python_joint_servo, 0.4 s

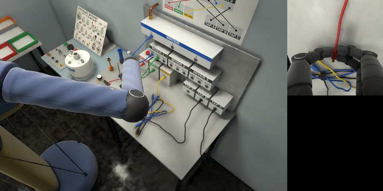R joints 65 44 -99 98 -70 -25 133, 658 -283 816, 1 -9 -100, 99 17 -1, 8, tips 0 -17 159, 15 13 160, -15 13 160. Torso joints 924. Base. Camera 254 -969 1961, 35 49 -80, 76 -64 -6
arm.servo_j([1.141, 0.760, -1.726, 1.716, -1.224, -0.434, 2.327])
arm.gripper.move(0.008)
arm.move_thumb(0.000, -0.017, 0.159)
arm.move_index(0.015, 0.013, 0.160)
arm.move_middle(-0.015, 0.013, 0.160)
torso.move(0.924)
base.move(0.000, 0.000, 0.000)

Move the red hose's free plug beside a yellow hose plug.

arm.servo_j([1.143, 0.782, -1.722, 1.698, -1.212, -0.419, 2.270])
arm.gripper.move(0.000)
arm.move_thumb(0.000, -0.012, 0.156)
arm.move_index(0.015, 0.009, 0.158)
arm.move_middle(-0.015, 0.008, 0.158)
